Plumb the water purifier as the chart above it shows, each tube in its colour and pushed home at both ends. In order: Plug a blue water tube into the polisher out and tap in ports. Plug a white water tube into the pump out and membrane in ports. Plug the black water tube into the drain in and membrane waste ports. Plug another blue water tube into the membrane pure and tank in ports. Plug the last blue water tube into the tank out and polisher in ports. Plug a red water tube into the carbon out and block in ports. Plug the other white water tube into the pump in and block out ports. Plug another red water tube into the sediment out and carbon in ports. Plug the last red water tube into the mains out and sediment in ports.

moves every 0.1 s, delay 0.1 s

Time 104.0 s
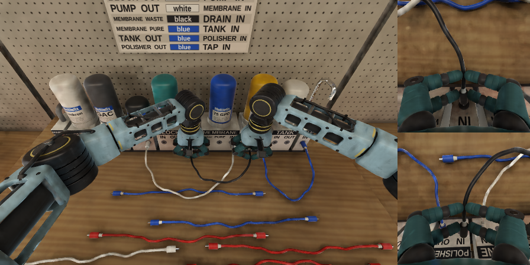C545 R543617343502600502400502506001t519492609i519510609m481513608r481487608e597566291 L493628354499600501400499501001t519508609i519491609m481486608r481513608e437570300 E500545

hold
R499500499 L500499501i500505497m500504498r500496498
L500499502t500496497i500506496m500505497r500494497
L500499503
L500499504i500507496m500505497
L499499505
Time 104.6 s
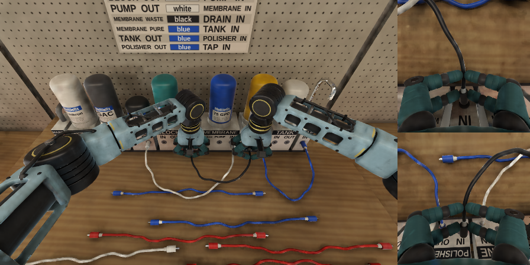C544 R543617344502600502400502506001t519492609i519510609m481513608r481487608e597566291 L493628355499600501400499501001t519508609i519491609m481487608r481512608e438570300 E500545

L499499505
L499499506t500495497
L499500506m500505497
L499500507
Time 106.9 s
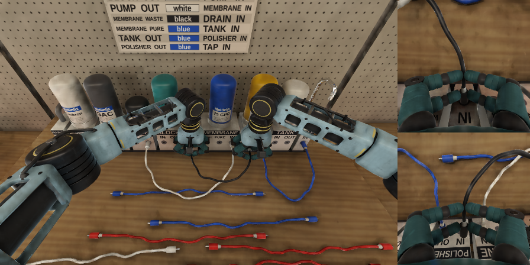C545 R543617343502600502400502506001t519492609i519510609m481513608r481487608e598566290 L493628356499600502400499501000t519508609i519491609m481488607r481512608e439569300 E500545

Lt500509500i500491500m500494502r500505501
Lt500509500i500491500m500494502r500505501
Lm500495502r500505501
Lr500503500
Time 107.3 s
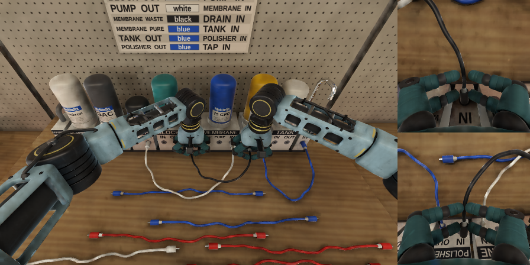C545 R543617343502600502400502506001t519492609i519510609m481513608r481487608e597566291 L493628356499600502400499501014t519515609i519485609m481484608r481516609e439569300 E500545

Lm500499500r500501500
L499495499t500501500i500498500m500498500r500501500
R500499499499499500500 L499487499t500501500m500499500
L498479497500499499500t500502500m500498500r500502500
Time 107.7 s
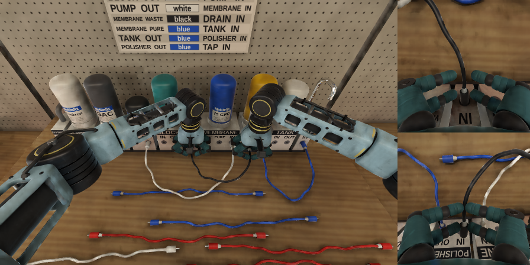C545 R543617343502600502400502506001t519492609i519510609m481513608r481487608e597566291 L493628356499600501400499501021t519519609i519481609m481481609r481519609e439569300 E500545

R499499500 L496473494499497499500i500499500r500501500
R496499499 L489472489499495500500
R493499499500499499500 L480474483498492500500
R489499499 L470480477498489500500
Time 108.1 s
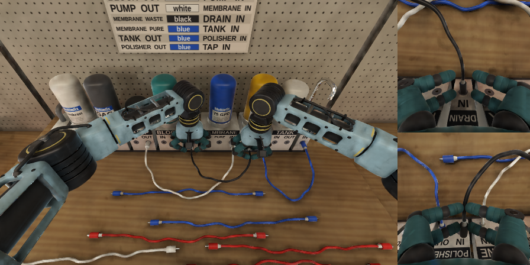C545 R542617343502600501400502505001t519492609i519510609m481513608r481487608e597566291 L492621355500600501400500498024t519520609i519480609m481480609r481520609e436567301 E500545

R486499499500499500500e490497507 L464486473497487500500
R483500499500499500500 L462491473498486500500
R482500499500498500500 L464496475498485500500
R481501499 L467499477499483500500
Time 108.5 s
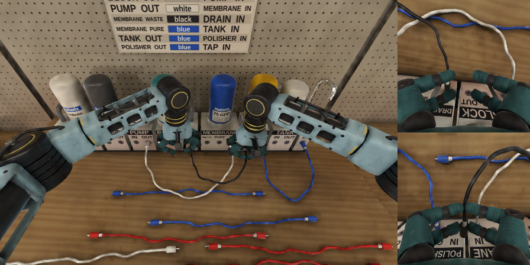C545 R539617344502600501400502504001t519492609i519510609m481513608r481487608e594566293 L483616347500600500401500486024t519520609i519480609m481480609r481520609e423567298 E500545

R480501500 L468501480499482500500
R479501501 L470500482499481500500t500499500m500501500
R477501501500499500500 L471499483499480500500
R475501501 L472498484499479500500
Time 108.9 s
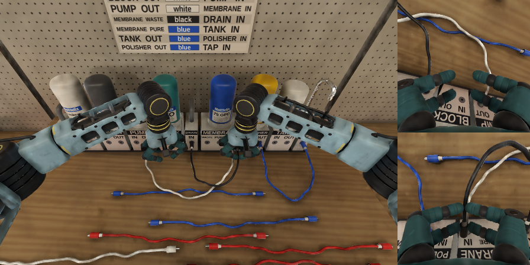C545 R533618344503600501400503503001t519492609i519510609m481513608r481487608e590566295 L472615341500600499406500467024t519520609i519480609m481480609r481520609e412569293 E500545

R475502501 L473499486499479500500e477498487
R476502500501499501500 L474499488499478500500i500501500r500499500
R477501500 L475500488499478501500
R479501500501498501500 L476500487499478501500
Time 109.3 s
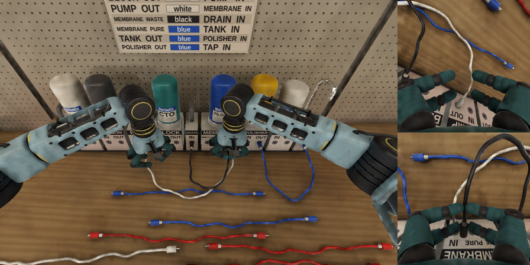C545 R525618344503600500400503502001t519492609i519510609m481513608r481487608e584567298 L464615336501600499416500446023t519519609i519480609m481481609r481520609e404569289 E500545

R481501501 L479500486499479500500
R484502501 L480501486499479500500
R487502501500499500500 L481501486500480500500
R489503501 L482502487500480500500
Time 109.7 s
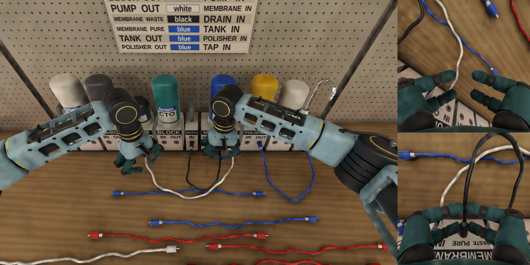C545 R518619345502600501400502500001t519492609i519510609m481513608r481487608e579567299 L457615332501600499431500428022t519519609i519481609m481481609r481519609e398569284 E500545

R490504501500499500500 L483503487500480500500
R490505502 L485505487499480500500
R490507502501498500500 L487506487499480500500
R491508502 L487507487499480500500
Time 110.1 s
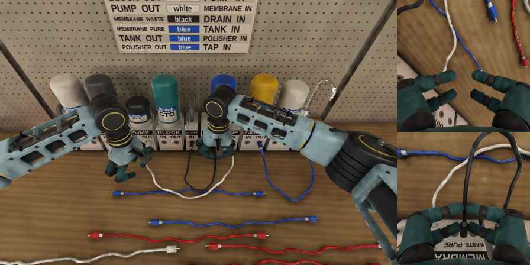C545 R515620346502600501400502499001t519492609i519510609m481513608r481487608e575568300 L451616328501600499449500414022t519519609i519481609m481481609r481519609e393569279 E500545

R493508502 L487508487500480501500
R494508502500499500500 L487510488500480501500
R494509503 L486511489500480501500
R494510504 L486515490500480500500
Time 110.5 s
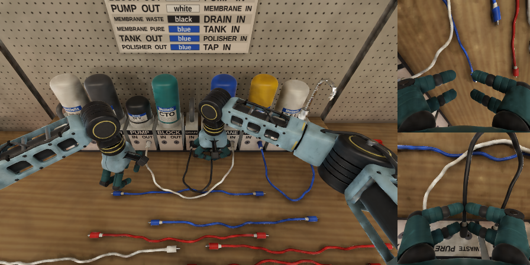C545 R512623347503600501400503497001t519492609i519510609m481513608r481487608e572569301 L447619324501600499469499405022t519519609i519481609m481481609r481519609e390570274 E500545

R494511506 L485521490500480500500
R495510506 L486525491500482500500
R496508506 L489524493500485500500
R498505504 L492518495500489500500
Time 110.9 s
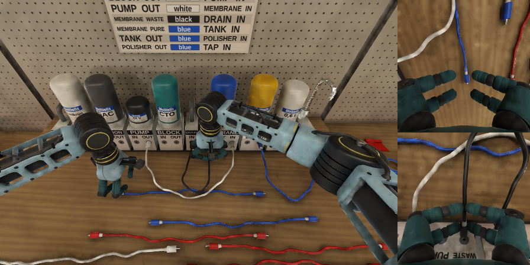C545 R510627349503600500400503497001t519492609i519510609m481513608r481487608e568570301 L442626321502600499493499400022t519519609i519481609m481481609r481519609e386571268 E500545

R499502502 L496510497
hold
hold
hold
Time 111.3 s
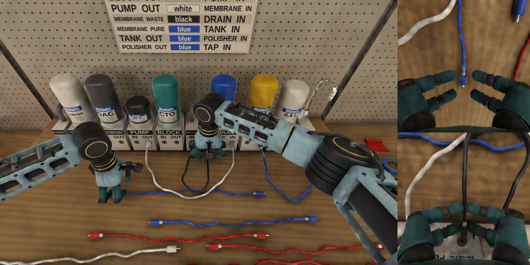C545 R509628350503600501400503497001t519492609i519510609m481513608r481487608e567570301 L440630320502600499500499400022t519519609i519481609m481481609r481519609e386571267 E500545

hold
hold
R502499499
R503499499 L502499499
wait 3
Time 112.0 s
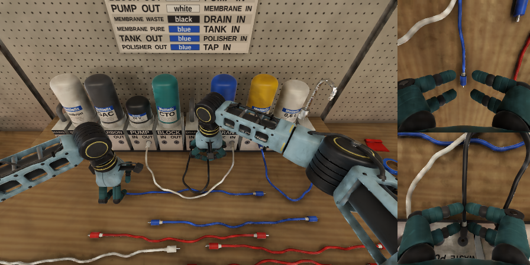C545 R510628350502600501400503497001t519492609i519510609m481513608r481487608e567570301 L440630320502600499500499400022t519519609i519481609m481481609r481519609e386572267 E500545

hold
R501499500 L501500499
R501499501
R502499502
R502500503
R502499504
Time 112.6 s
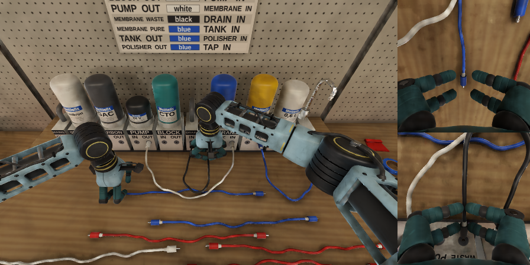C545 R510628351502600501400503497001t519492609i519510609m481513608r481487608e567570301 L440630320502600499500499400022t519519609i519481609m481481609r481519609e386572268 E500545

R501499504
R501499503
R501499502
hold
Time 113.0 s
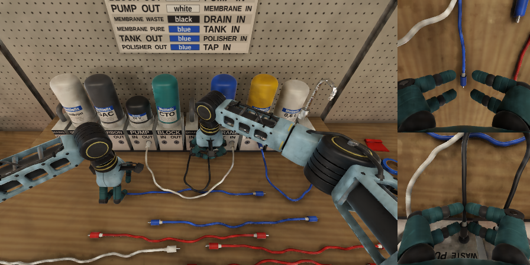C545 R510628352502600501400502497001t519492609i519510609m481513608r481487608e566570301 L440630320502600499500499400022t519519609i519481609m481481609r481519609e386572268 E500545

hold
R501500500
hold
hold
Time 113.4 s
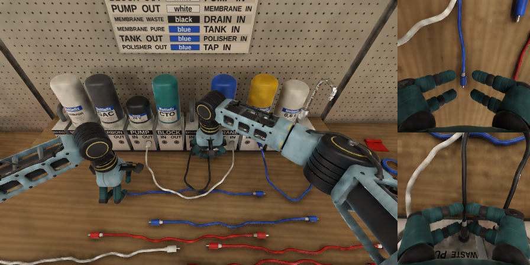C544 R510628353503600501400503497001t519492609i519510609m481513608r481488608e566570301 L440630320502600499500499400022t519519609i519481609m481481609r481519609e386572268 E500545

hold
R501500500t500504497i500493496m500494497r500505497
R501500501
R501499503
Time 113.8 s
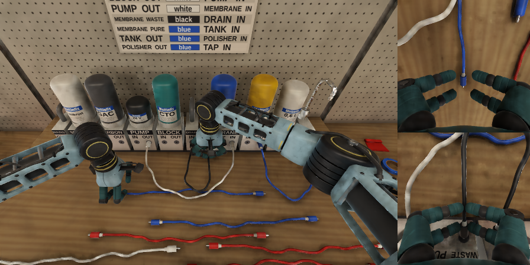C544 R510628353503600501400503497001t519492609i519509609m481513608r481488608e566570301 L440630321502600499500499400022t519519609i519481609m481481609r481519609e386572268 E500545

R501499504r500505497
R501499505t500505497
R501500505
R501500506
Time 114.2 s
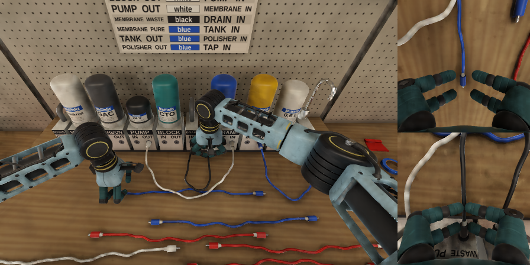C544 R510628354502600501400503497001t519492609i519509609m481513608r481488608e565570302 L440630321502600499500499400022t519519609i519481609m481481609r481519609e386572268 E500545

R501499506
R502499507
R502499507t500504497m500495497
Rt500503498i500495497m500497498r500503499
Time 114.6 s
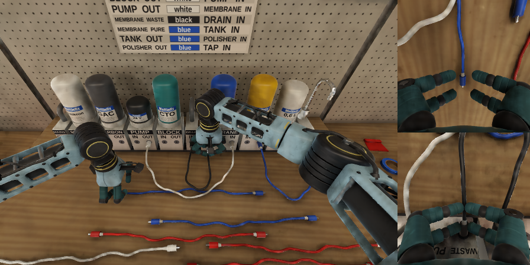C544 R510627356502600501400502497001t519493609i519509609m481513608r481488608e564569302 L440630321502600499500499400022t519519609i519481609m481481609r481519609e386572269 E500545

hold
hold
hold
R501500501
R501501499
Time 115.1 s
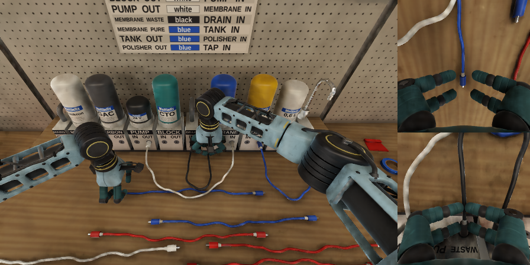C544 R510627356502600501400502497001t519493609i519510609m481513608r481488608e563569302 L440630321502600499500499400022t519519609i519481609m481481609r481519609e386572269 E500545

R501501498
R501501498
R501500497
R501500496
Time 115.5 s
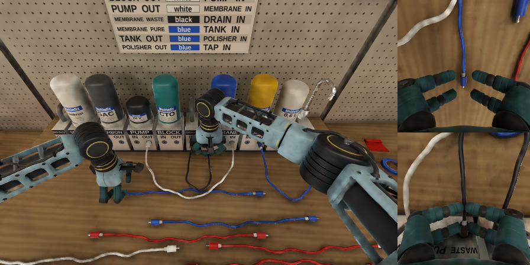C544 R510627355502600501400502497001t519492609i519510609m481513608r481488608e564569302 L440630321502600499500499400022t519519609i519481609m481481609r481519609e386572268 E500545

R500500496
hold
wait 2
R501500498t500500498i500498497m500499499r500501499
Rt500494499i500504499m500502500r500497500
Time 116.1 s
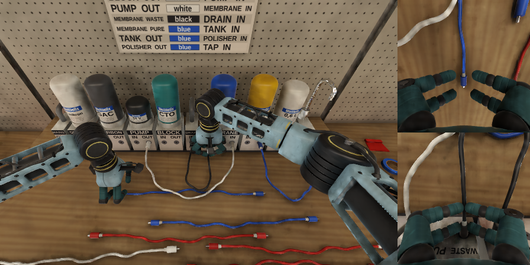C545 R510627354502600501400502497001t519492609i519510609m481513608r481488608e564569301 L440630320502600499500499400022t519519609i519481609m481481609r481519609e386572267 E500545

Rt500490500i500508500m500505501r500494501
Rt500491500i500509500m500505501r500494501
R501500499i500506500m500505501r500495501
Ri500503500m500502501r500498501
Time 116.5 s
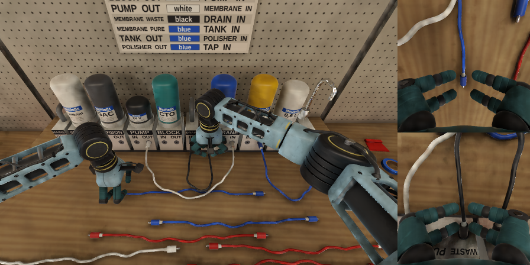C544 R510627354502600501400503497017t519483609i519516609m481517609r481483609e564569301 L440630320502600499500499400022t519519609i519481609m481481609r481519609e386572268 E500545

Rr500499500
hold
R501495499t500499500i500501500m500501500r500499500
R501488498
R501479496500503500500t500498500i500502500m500502500r500498500e505489502
